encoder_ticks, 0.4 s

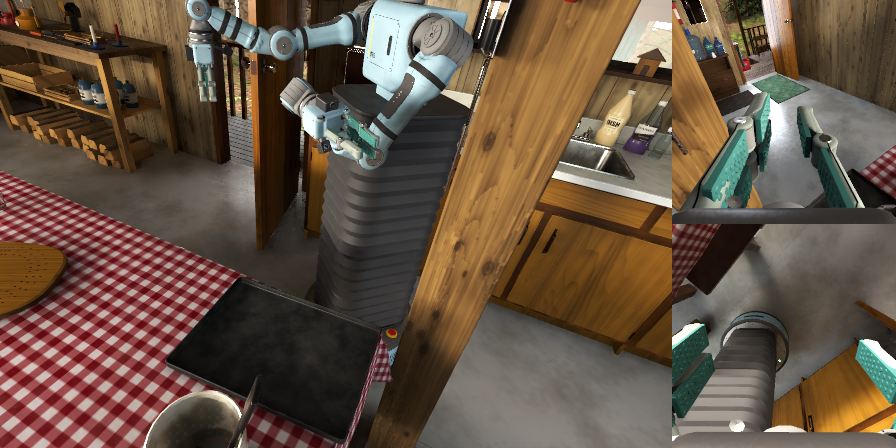R joints 70 0 45 0 -115 0, 553 -212 366, 0 0 -100, 0 -100 0, 120. L joints 24 -5 108 -100 -105 40, 318 412 451, -28 95 -12, 95 26 -16, 24. Torso joints 489. Camera 600 954 698, -34 -75 -57, -93 35 10
2841,2048,2562,2048,740,2048,120,2320,1995,3273,912,850,2499,24,489

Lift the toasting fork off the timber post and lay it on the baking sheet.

2842,2048,2560,2048,742,2048,120,2278,1997,3324,787,841,2562,24,489
